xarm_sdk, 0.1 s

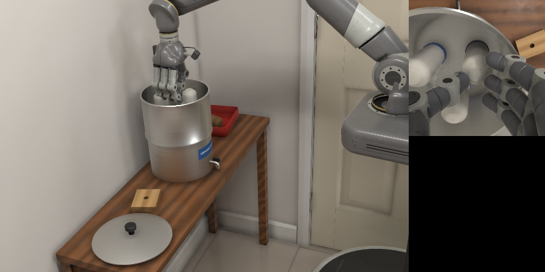R 715 152 975, 0 0 -100, -2 100 0, 17, tips 0 -21 176, 30 19 178, 0 19 178, -30 19 179. Base. Camera -245 1401 1640, 50 -73 -47, -84 -53 -7
arm.set_servo_cartesian([715.0, 151.8, 974.8, 180.0, 0.1, -179.0])
arm.set_gripper_position(96)
arm.move_thumb(0.0, -21.1, 176.0)
arm.move_index(30.3, 18.8, 178.5)
arm.move_middle(0.0, 19.4, 178.1)
arm.move_ring(-30.3, 18.5, 178.5)
base.move(0.0, 0.0, 0.0)

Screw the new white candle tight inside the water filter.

arm.set_servo_cartesian([714.8, 152.3, 974.8, 180.0, 0.1, -153.5])
arm.set_gripper_position(94)
arm.move_thumb(0.0, -20.8, 176.3)
arm.move_index(30.3, 19.5, 178.0)
arm.move_middle(0.0, 19.8, 178.1)
arm.move_ring(-30.3, 19.1, 178.1)
base.move(-0.1, 0.0, 0.0)
